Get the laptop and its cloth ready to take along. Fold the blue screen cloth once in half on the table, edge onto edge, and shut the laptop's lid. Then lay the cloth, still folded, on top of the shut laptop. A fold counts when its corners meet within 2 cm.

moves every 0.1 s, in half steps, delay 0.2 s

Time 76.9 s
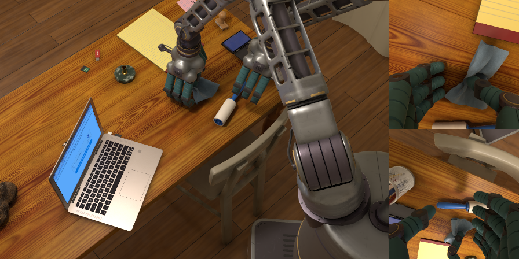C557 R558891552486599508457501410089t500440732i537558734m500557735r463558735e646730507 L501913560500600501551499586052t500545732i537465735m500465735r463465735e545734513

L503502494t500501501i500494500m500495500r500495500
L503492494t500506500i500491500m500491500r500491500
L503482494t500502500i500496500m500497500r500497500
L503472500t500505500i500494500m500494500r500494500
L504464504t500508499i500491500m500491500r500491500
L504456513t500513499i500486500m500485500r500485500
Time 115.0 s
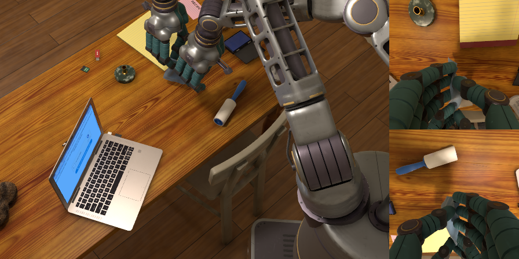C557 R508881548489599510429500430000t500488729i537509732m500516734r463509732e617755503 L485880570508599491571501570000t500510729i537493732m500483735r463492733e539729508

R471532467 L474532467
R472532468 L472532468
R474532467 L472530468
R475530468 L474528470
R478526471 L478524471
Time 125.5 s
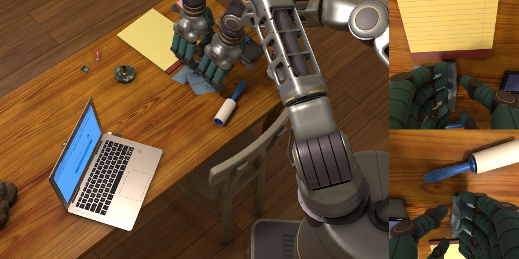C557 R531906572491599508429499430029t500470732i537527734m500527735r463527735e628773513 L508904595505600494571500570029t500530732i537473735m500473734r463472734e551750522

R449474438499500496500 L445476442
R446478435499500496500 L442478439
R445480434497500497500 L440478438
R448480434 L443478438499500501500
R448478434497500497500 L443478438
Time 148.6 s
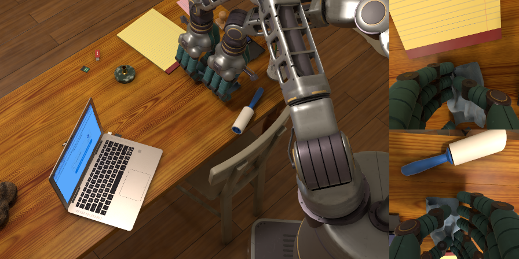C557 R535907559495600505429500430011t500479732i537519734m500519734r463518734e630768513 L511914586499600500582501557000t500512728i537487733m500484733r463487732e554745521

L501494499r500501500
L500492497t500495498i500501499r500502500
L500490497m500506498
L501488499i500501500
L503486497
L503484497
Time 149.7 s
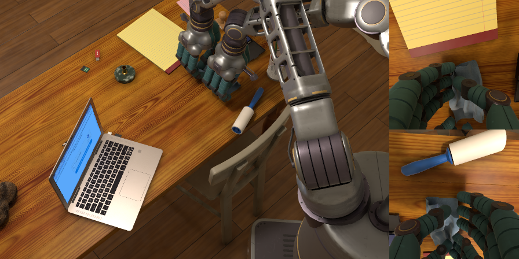C557 R535907559495600505429500430011t500479732i537519734m500519734r463518734e630767513 L511911586499600500582501557000t500512729i537491732m500484734r463490732e554743520

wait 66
Lt500495498
hold
hold
hold
R503496497500490500500t500495499i500505500m500505500r500505500 L500494500494500494500
R503498497499480499500t500490499i500510500m500511500r500511500 L500492500489500491500
R500502497500472497500m500510500 L499492501485500490500
R499504496500466497500t500493500 L503494503486500491500
R500504494500462497500
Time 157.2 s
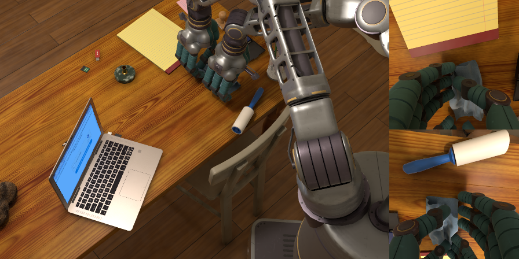C557 R535907559495600504434500425019t500475732i537523734m500523734r463523734e631768514 L511910587502600496582500557000t500512729i537491732m500484734r463490732e553746521

R502502496500462497500
R502500496500462500500
R500502494500462500500
R502504496500462497500 L501496499
R500504494500462497500
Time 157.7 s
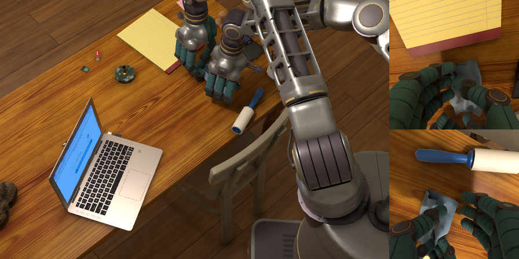C557 R534909558496600502463500407032t500468732i537529734m500529734r463529734e630772514 L511910587506599489582501557000t500512729i537491732m500484734r463490732e551751522

R499502496500462497500
R502502496501464499500
R500502494501464499500
R502502496499462499500
R500502494499464499500
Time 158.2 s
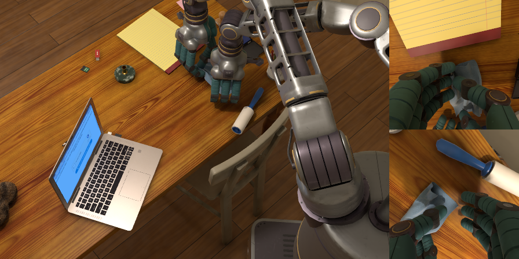C557 R534911558498600500497500400032t500468732i537529734m500529734r463529734e629776514 L511910587506599490582501557000t500512729i537491732m500484734r463490732e551751522

R502502496500468497500
R500500494501474499500
R500500497500482500500
R503504497
R503510497
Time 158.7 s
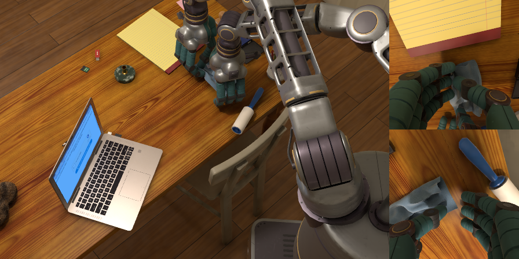C557 R534912557500600499528499404032t500468732i537529734m500529734r463529734e627779513 L511910587506599490582501557000t500512729i537491732m500484734r463490732e551751522

R503512497501500501500e497522500
R501510499e497524500
hold
R502506496t500501501i500498500m500498500r500498500
R501506499t500501500i500499500m500499500r500499500
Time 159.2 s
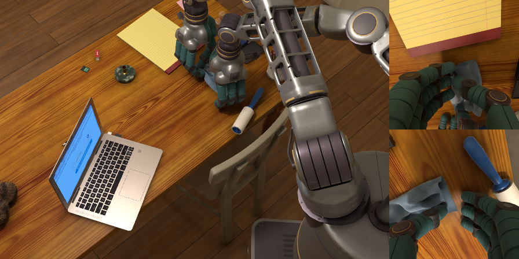C557 R534915557500600500532500405031t500469731i537529734m500529734r463529734e628781514 L511910587506599490582501557000t500512729i537491732m500484734r463490732e551751522

R500508500t500505498i500497499m500497499r500497499
R501508501t500510497i500494499m500494499r500495499
R501506501t500508498i500495499m500495499
R500506503500500500500r500496499
R500504503t500503500i500498500m500498500r500497500
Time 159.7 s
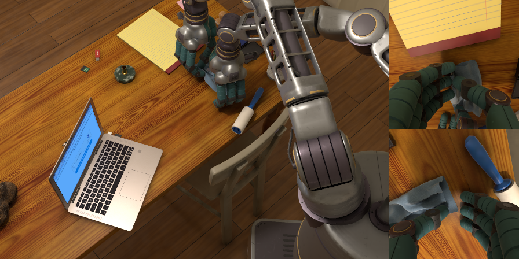C557 R534915557500600499532499405024t500474730i537526733m500527734r463527734e627782513 L511910587506599490582501557000t500512729i537491732m500484734r463490732e551751522

R500504503t500503500i500497500m500497500r500497500
R501504504t500502500
R501504504t500504500i500496500m500496500r500497500
R501504504t500504499i500496500m500496500r500496500
R498504504t500504499
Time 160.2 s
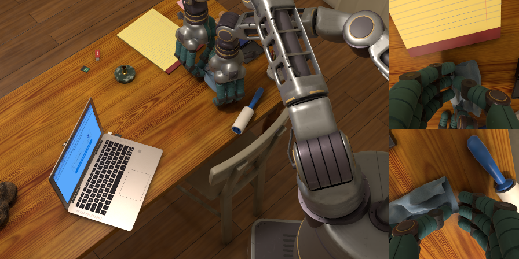C557 R534915558500600499532499405013t500481729i537522733m500522733r463522733e626784513 L511910587506599490582501557000t500512729i537491732m500484734r463490732e551751522

R498504504t500504499i500496499m500496499r500496499
R498504504i500497500
R501502504i500497500m500497500r500497500
R500502503t500502500
R500502503i500498500m500498500r500498500
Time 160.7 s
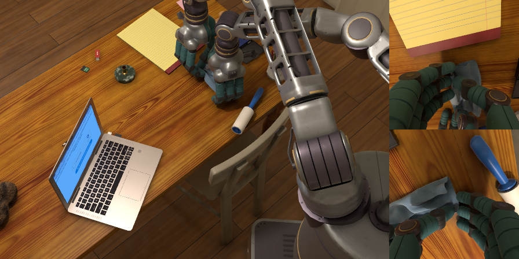C557 R533915560500600499532498405003t500486728i537517732m500517732r463518732e625785512 L511910587506599490582501557000t500512729i537491732m500484734r463490732e551751522

Rt500502500i500498500m500498500r500498500
Rt500502500i500498500m500498500r500498500
Rm500498500r500498500
R503500500t500502500i500498500m500497500r500498500
Ri500498500r500498500
R503498500t500503499i500498500
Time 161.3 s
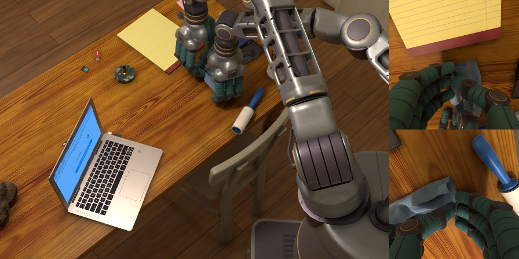C557 R533915560500600499532499405000t500488728i537514732m500516732r463514732e624785512 L511910587506599490582501557000t500512729i537491732m500484734r463490732e551751522

Ri500498500m500496500r500498500
R503498497
R503496497t500503499
Rt500504499i500499500m500496499r500499500
R501494499
R501490499i500499500m500495499r500499500
R503488497i500499500r500499500
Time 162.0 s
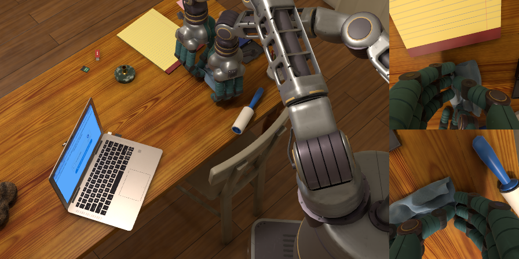C557 R533915561500600499532499405000t500488728i537511732m500515733r463511732e625785512 L511910587506599490582501557000t500512729i537491732m500484734r463490732e551751522

R503486497t500505499
R503484497t500505498i500499500r500499500
R501484499i500498500m500494498
R500488497t500505498r500499500
Rr500499500
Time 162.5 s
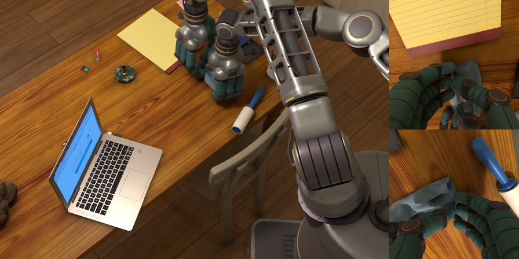C557 R533913561500600500532500405000t500489729i537510732m500515734r463510732e625783513 L511910587506599490582501557000t500512729i537491732m500484734r463490732e551751522

Rt500506498m500493498
Rr500499500
Ri500499500
Rm500492498r500499500
Rr500499500
Rt500507497i500499500
Rr500499500
Rm500492497
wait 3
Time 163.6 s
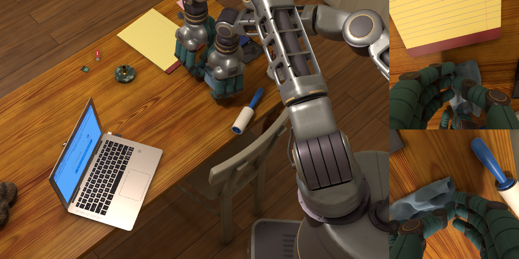C557 R533912561500600499532499405000t500489730i537507732m500515735r463508732e625782512 L511910587506599490582501557000t500511729i537491732m500484734r463490732e551751522

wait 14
R503480497500508503500 L500478497499498499500
R504464496500518506500 L497460497499496499500
R504448496500526508500 L494450497499494499500
R506442494498528510500 L497452494
R504440496498530510500 L493456496499496499500
R506442494497530508500e534470509 L493454496499494499500
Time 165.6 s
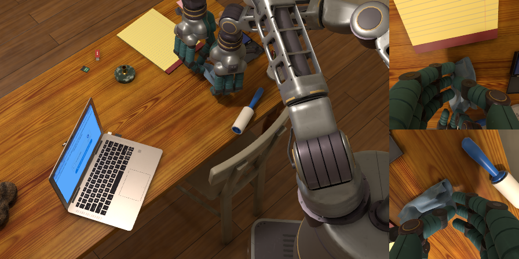C557 R533905560496600500519501402000t500489730i537507732m500515735r463508732e630776514 L510903587507599489580501559000t500511729i537491732m500484734r463490732e551747521

R503442492497530508500 L492456494497494497500
R503444492497530508500 L492454491499494499500
R497440491497530508500 L487452490499494499500
R495442486497528508500 L485452484
R489442480497528506500 L479452481499496501500
